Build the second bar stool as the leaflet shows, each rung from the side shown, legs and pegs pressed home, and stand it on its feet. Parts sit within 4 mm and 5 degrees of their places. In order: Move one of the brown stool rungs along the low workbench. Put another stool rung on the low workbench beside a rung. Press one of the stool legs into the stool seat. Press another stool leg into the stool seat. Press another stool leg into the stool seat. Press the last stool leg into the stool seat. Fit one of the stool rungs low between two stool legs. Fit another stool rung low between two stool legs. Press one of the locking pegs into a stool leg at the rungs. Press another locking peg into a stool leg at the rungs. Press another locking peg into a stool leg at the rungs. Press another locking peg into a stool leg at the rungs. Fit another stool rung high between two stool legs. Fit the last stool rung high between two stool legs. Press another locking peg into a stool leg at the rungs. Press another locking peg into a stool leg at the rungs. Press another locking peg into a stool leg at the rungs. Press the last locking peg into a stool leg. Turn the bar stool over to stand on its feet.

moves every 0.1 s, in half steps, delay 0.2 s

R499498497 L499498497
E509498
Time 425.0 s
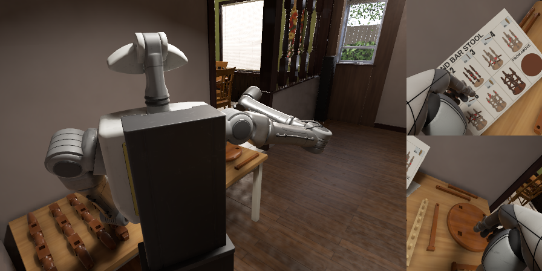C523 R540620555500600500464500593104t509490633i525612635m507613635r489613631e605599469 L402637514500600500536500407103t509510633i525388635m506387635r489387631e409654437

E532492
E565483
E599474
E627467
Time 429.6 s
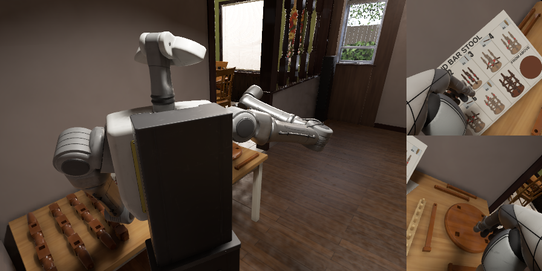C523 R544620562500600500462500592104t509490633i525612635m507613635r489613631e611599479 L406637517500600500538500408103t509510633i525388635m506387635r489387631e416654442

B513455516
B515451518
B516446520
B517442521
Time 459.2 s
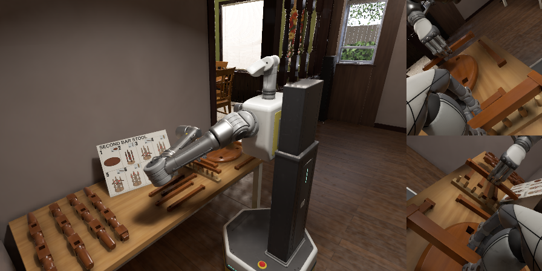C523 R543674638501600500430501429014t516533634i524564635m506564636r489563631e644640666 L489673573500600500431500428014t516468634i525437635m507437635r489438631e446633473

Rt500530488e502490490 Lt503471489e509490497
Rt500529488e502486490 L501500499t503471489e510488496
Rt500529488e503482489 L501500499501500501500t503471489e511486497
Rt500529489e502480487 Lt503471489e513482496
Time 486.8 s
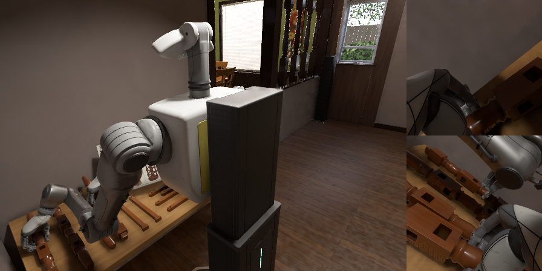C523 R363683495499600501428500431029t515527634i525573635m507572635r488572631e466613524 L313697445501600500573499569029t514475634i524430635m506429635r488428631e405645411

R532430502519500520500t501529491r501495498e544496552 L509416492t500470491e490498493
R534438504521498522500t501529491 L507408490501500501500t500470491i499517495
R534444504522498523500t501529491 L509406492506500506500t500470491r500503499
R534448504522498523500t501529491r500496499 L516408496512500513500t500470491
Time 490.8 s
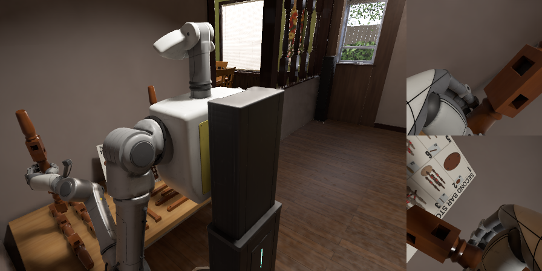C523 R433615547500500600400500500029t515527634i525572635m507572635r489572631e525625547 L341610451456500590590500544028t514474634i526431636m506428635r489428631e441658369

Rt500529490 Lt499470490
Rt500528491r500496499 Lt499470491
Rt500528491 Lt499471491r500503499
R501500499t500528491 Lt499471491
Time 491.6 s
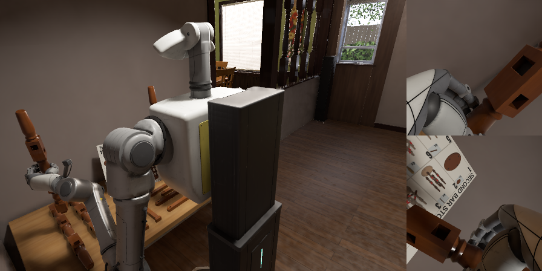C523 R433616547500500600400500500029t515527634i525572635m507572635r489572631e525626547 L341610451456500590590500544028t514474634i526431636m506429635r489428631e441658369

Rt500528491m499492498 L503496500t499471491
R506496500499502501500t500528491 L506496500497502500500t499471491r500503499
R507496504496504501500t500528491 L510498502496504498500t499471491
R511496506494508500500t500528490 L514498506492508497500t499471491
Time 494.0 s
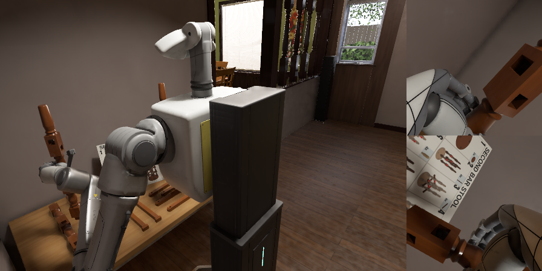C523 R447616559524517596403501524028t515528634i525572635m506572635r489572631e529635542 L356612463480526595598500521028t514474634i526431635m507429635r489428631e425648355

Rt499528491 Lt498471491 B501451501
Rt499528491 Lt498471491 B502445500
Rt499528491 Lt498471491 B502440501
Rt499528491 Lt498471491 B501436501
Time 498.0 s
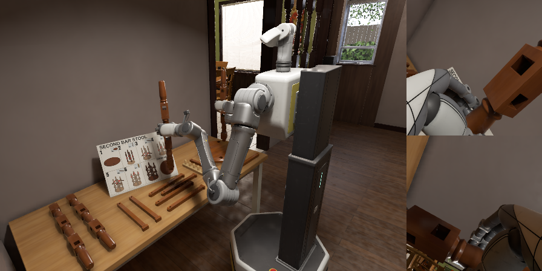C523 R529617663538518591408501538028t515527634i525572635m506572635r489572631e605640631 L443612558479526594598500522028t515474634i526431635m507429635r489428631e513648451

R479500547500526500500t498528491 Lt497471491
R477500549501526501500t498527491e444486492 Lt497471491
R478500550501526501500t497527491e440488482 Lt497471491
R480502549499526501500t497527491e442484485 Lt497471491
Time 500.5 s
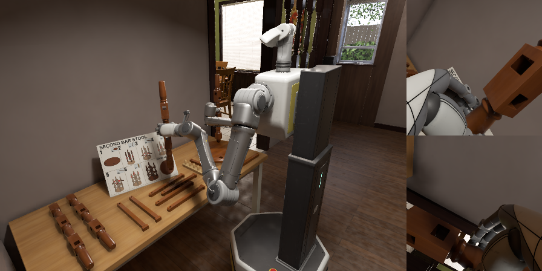C523 R521627683569518570428500570028t515527634i525572635m507572635r489572631e586638624 L443612558479526594598500522028t515474634i526431635m507429635r489428631e513648451

R501504499t497527491 Lt497471491
R501504499t497527491 Lt497471491
R503504500t497527491 Lt497471491
R503504500t497527491 Lt497471491
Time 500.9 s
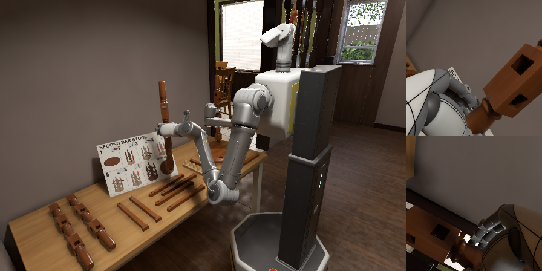C523 R521629683569518570428500570028t515527634i525572635m507572635r489572631e586638623 L443612558479526594598500522028t515474634i526431635m507429635r489428631e513648451

R503504500t497527491 Lt497471491
R503504500t497527491 Lt497471491
R504504499t497527491 Lt497471491
R504504499t496527491 Lt497471491
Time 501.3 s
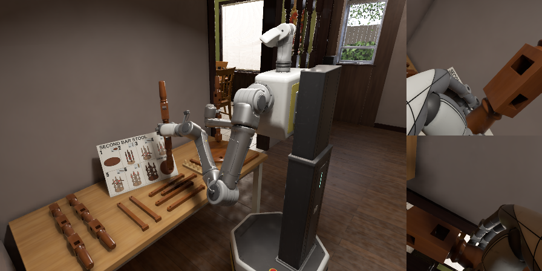C523 R521630683569518570428500570028t515527634i525572635m507572635r489572631e586638623 L443612558479526594598500522028t515474634i526431635m507429635r489428631e513648451

R504504499t496527491 Lt497471491
R503504500t496527491 Lt497471491
R503504500t496527491 Lt497471491
R503502500t496527491 Lt497471491
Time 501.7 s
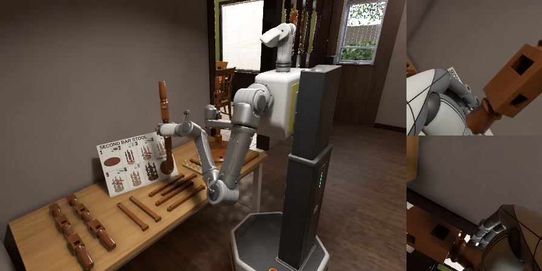C523 R521632683569518570428500570028t515527634i525572635m507572635r489572631e587639623 L443612558479526594598500522028t515474634i526431635m507429635r489428631e513648451

R501502499t496527491 Lt497471491
R501502499t496527491 Lt497471491
R501502499t496527491 Lt497471491
R503502500t496527491 Lt497471491
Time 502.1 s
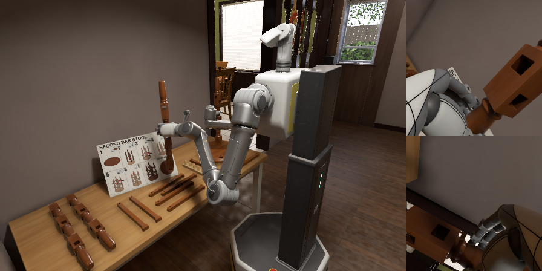C523 R521633683569518570428500570028t515527634i525572635m507572635r489572631e587639622 L443612558479526594598500522028t515474634i526431635m507429635r489428631e513648451

Rt496527491 Lt497471491
Rt496527491 Lt497471491
Rt496527491 Lt497471491
Rt496527491 Lt497471491
Rt496527491 Lt497471491
R503500500t496527491 Lt497471491
R503502500t496527491 Lt497471491
Rt496527491 Lt497471491
R503504500t496527491 Lt497471491
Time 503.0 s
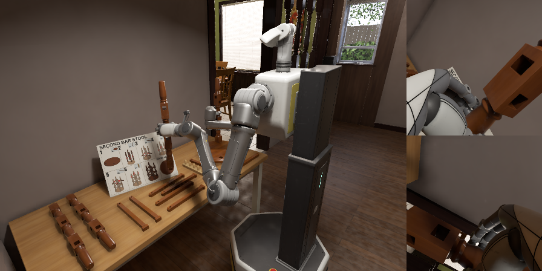C523 R521634683569518570428500570028t515527634i525572635m507572635r489572631e587639622 L443612558479526594598500522028t515474634i526431635m507429635r489428631e513648451

R503506500t496527491 Lt497471491
R503508500t496527491 Lt497471491
Rt496527491 Lt497471491
R503508500t496527491 Lt497471491
R504510499t496527491 Lt497471491
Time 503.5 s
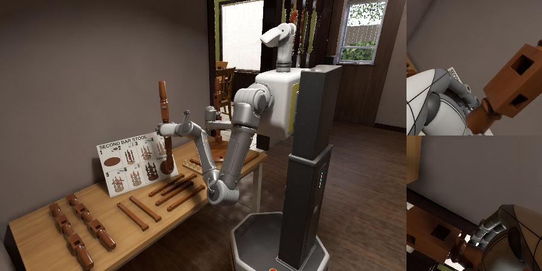C523 R521634683569518570428500570028t515527634i525572635m506572635r489572631e587639622 L443612558479526594598500522028t515474634i526431635m507429635r489428631e513648451

R504512499t496527491 Lt497471491
Rt496527492 Lt497471491i497516494
R503510497t496527492 Lt497471491
R500510497t496527491 Lt497471491
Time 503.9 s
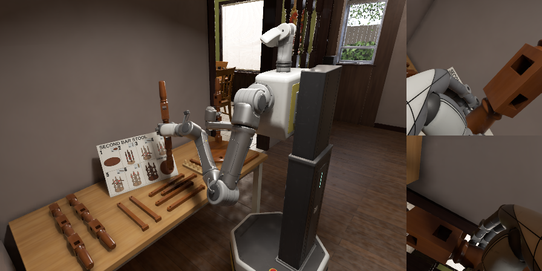C523 R521635683569518570428500570028t515528634i524572635m506571635r489572631e587640622 L443612558479526594598500522028t515474634i525431635m507429635r489428631e513648451

Rt495527491 Lt497471491i498516495
Rt495527491 Lt497471491r500502500
R500508497t495527491 Lt497471491
Rt495527491 Lt497471491
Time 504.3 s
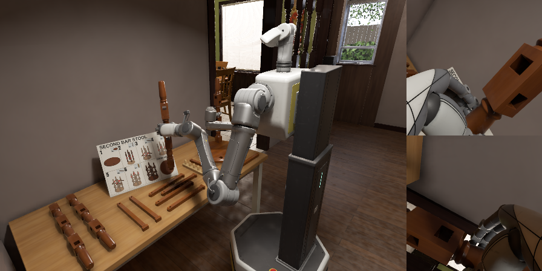C523 R521635683569518570429500570028t515528634i524571635m506571635r489572631e587640622 L443612558479526594598500522028t515474634i524431635m507429635r489428631e513648451

Rt495527491 Lt497471491r500503499
Rt495527491 Lt497471491
R502506496t495527491 Lt497471491
Rt495527491 Lt497471491
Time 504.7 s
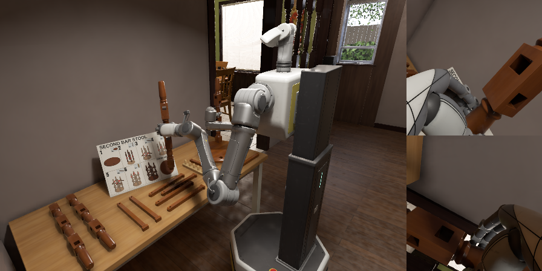C523 R521635683569518570429500570027t515528634i524571635m506571635r489572631e587640622 L443612558479526594598500522028t514474634i524431635m507429635r489429631e513648451

R500504494t495527491 Lt497471491r500502500
R500502494t495527491 Lt497471491
Rt495527491 Lt497471491
R499500493t495527491 Lt497471491r500503499
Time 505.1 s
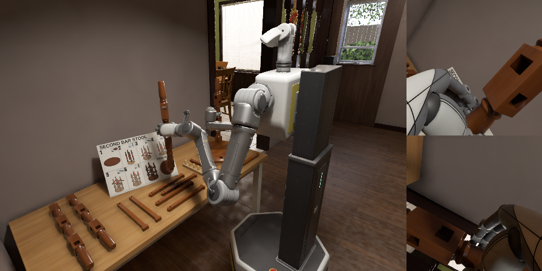C523 R521635683569518570428500570027t515528634i524571635m506571635r489572631e588640622 L443612558479526594598500522028t514474634i524431635m507429635r489428631e513648451

R499498493t495527491 Lt497471491
Rt494526491 Lt497471491
R500498494t494526491 Lt497471491
Rt494527491 Lt497471491
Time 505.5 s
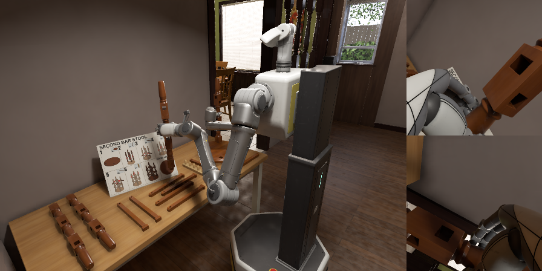C523 R521635683569518570429500570027t515528634i524571635m506571635r489572631e588640622 L443612558479526594598500522028t514474634i524431635m507429635r489429631e513648451

Rt494526491 Lt496471491
Rt494526491 Lt496471491
Rt494526491 Lt496471491
Rt494526491 Lt496471491
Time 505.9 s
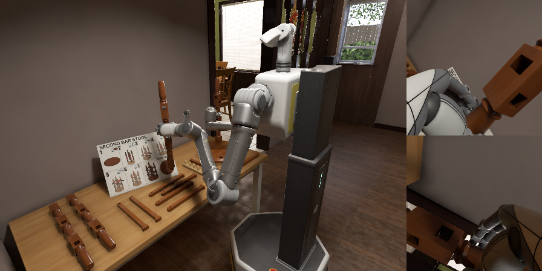C523 R521635683569518570428500570027t515528634i524572635m506571635r489572631e588640622 L443612558479526594598500522028t514474634i524431635m507429635r489429631e513648451

Rt494526491 Lt496471491
Rt494526491 Lt496471491
Rt494526491 Lt496471491m500509497
R499496496t494526491 Lt496471491
R499494496t494526491 Lt496471491
R499492496t494526491 Lt496471491
R497492497t494526491 Lt496471491
Rt494526491 Lt496471491
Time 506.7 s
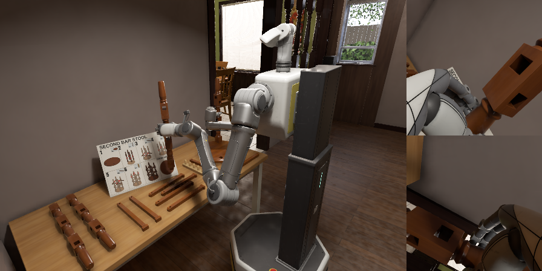C523 R521635683569518570428500570027t515528634i525571635m507571635r489572631e588640622 L443612558479526594598500522028t514474634i524431635m507429635r489429631e513648451

R500492497t494526491 Lt496471491
Rt494526491 Lt496471491
Rt493526491 Lt496471491
Rt493526491 Lt496471491
Rt493526491 Lt496471491
Rt493526491 Lt496471491m499509496
Rt493526491 Lt496471491
R502494496t495516496i499490497m500495498r500498500 Lt496471491
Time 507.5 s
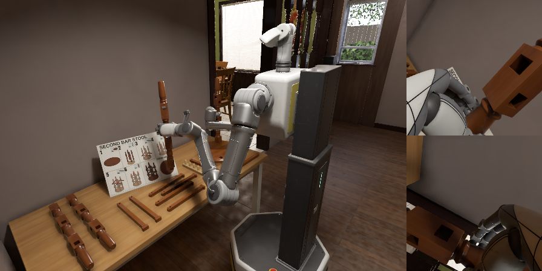C523 R521635683569518570428500570027t515528634i525571635m507571635r489572631e587640622 L443612558479526594598500522028t514474634i524431635m507429635r489429631e513648451

R499496496t499503500i500498500m500499500r500499500 Lt496471491
R499498496t500499500i500501500m500501500r500501500 Lt496471491
Lt496471491
Rt500500499i500501500m500501500r500501500 Lt496471491
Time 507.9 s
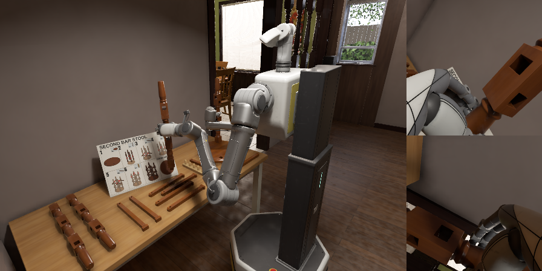C523 R521635683569518570428500570031t515526634i525573636m507573635r489573631e587640622 L443612558479526594598500522028t514475634i524431635m507429635r489429631e513648451

Rt500500499r500501500 Lt496471491
Rt499497500i500503500m500504500r500504500 Lt495471491
Rt499493500i500508499m500509499r500508500 Lt495471491
R499496496t498489500i500512499m500511499r500511500 Lt495471491
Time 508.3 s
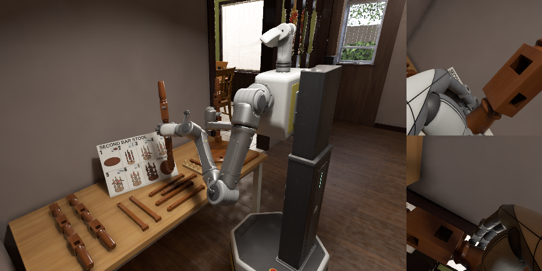C523 R520635683569518570428500570035t514524634i525576636m507575635r489576631e587640622 L443612558479526594598500522028t514475634i524431635m507429635r489429631e513648451

R488492484t498489500i500512500m500511500r500512500 Lt495471491
R474486469i500509500m500509500r500510500 Lt495471491
R459482456 Lt495471491
R457486448497498500500m500503500 Lt495471491i499515495
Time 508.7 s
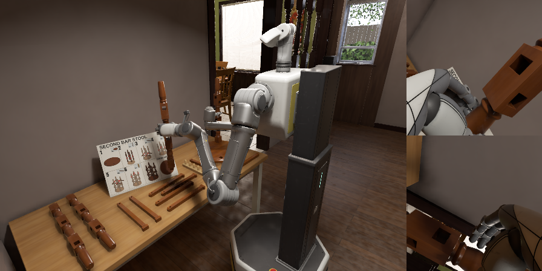C523 R517634680569518570428500570059t512513634i525588635m507587635r489588632e584639620 L443612558479526594598500522028t514475634i524431635m507429635r489429631e513648451

R468496445489490500500e477500478 Lt495471491
R490508454477482499500 Lt495471491
R515516469473478500500 Lt495471491
R529520481472476499500 Lt495471491
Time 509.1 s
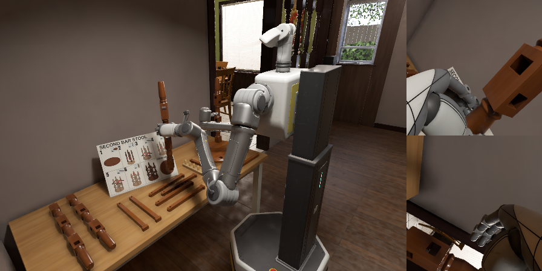C523 R510633669564523573424506565062t512512634i525590635m507590635r489591632e579639616 L442612558479526594598499522028t514475634i525431635m507429635r489429631e513648451

R536522489472476499500 Lt495471491
R534522490472476499500 Lt495471491
R532522487473478500500 Lt495471491
R530522485473478500500 Lt495471491
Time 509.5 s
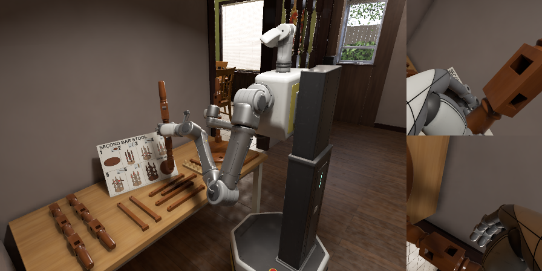C523 R516639666549540577413519545062t512512634i525590635m507590635r489591632e590645613 L443612558479526594598500522028t514475634i525431635m507429635r489429631e513648451

R532522487470478500500e544514500 Lt495471491
R533522488470476500500e549506517 Lt495471491
R534522487472476499500e552504523 Lt495471491
R534524487472478499500e548506513 Lt495471491
